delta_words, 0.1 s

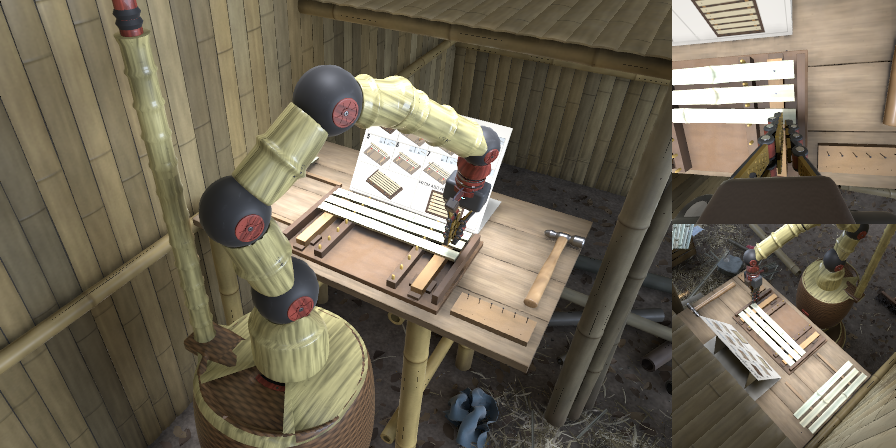R 274 823 1024, -6 99 15, 83 13 -54, 2. Base. Camera 1713, -1 61 80, 100 2 0

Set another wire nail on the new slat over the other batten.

R left 11 down 10 away 19 tipaway 0 close 2 B500500500
